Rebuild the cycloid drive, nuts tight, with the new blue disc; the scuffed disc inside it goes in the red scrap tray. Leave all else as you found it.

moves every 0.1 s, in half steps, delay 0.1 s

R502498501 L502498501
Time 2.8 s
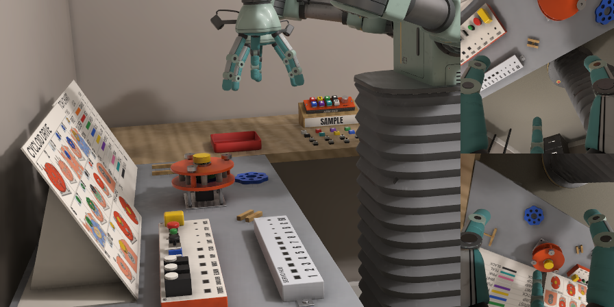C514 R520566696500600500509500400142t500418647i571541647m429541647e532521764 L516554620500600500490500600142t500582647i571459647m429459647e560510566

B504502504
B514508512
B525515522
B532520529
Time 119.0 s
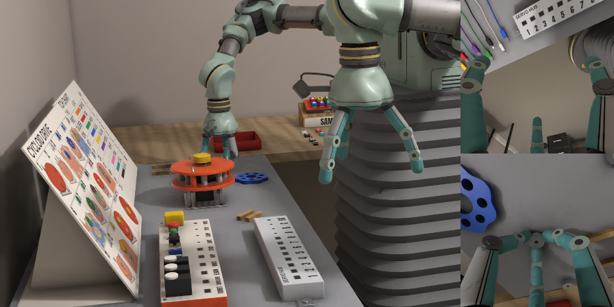C514 R492624714500600500432500574020t500481646i515509645m484508646e520531769 L549575522500600500480500598142t500582647i571459647m429459647e619529519

R501480503t500497500i503502500m497502500
R501462503500506500500t500493500i508504500m493504500
R501430503500532500500t500489500i511506501m489507501
R502402501500562500500
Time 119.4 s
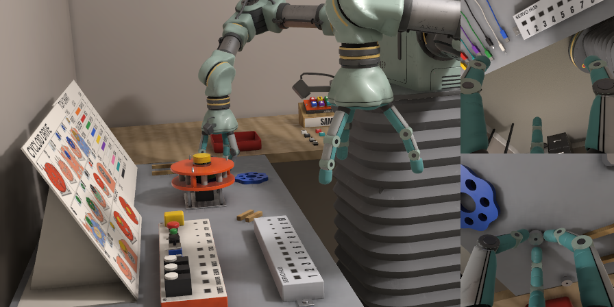C514 R492621714499600500433500574028t500476646i518511646m481510646e521529770 L549575522500600500480500598142t500582647i571459647m429459647e619529519

R500380496500588500500i506504501
R500374487500602500500
R496386460500608500500
R491408430500610500500i501501500e471460447
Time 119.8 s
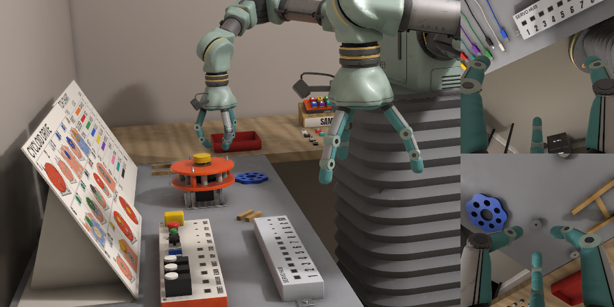C514 R492604713499600500467500595048t500467646i527516647m472516647e523522772 L549575522500600500480500598142t500582647i571459647m429459647e619529519

R486440401501610498500e451472416
R482468381501610498500
R480486371500610500500
R480494368499610502500
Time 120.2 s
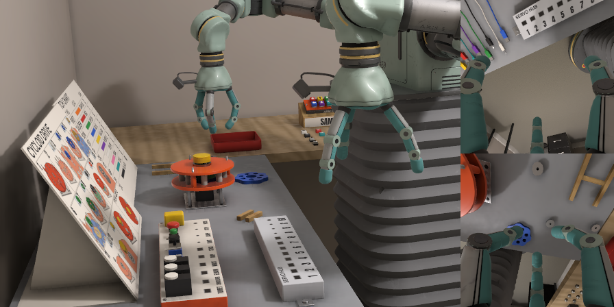C514 R489593700500600501527499596049t500467646i528517647m472516647e518517762 L549575522500600500480500598142t500582647i571459647m429459647e619529519

R481496369499610502500
R481498369497610501500
R481500369497608501500
R482500372499606502500
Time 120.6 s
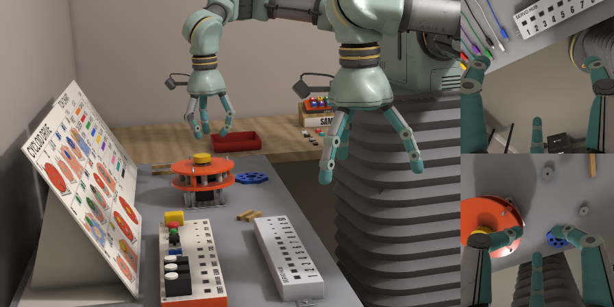C514 R486592678500600501577499563049t500467646i528517647m472516647e509519743 L549575522500600500480500598142t500582647i571459647m429459647e619529519

R483502384500598500500
R487502402500584500500
R492502436497556501500
R497500467499530502500
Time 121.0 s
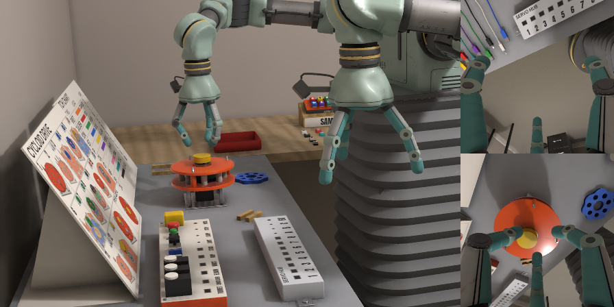C514 R483593659501600501599499513049t500467646i528517647m472516647e505523725 L549575522500600500480500598142t500582647i571459647m429459647e619529519

R500498491
hold
hold
hold
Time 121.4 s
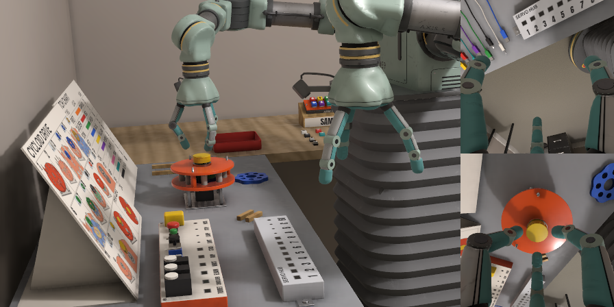C514 R482593654500600501600500500049t500467646i528517647m472516647e504524720 L549575522500600500480500598142t500582647i571459647m429459647e619529519

R501512503
R501526503
R503540504
R501542503
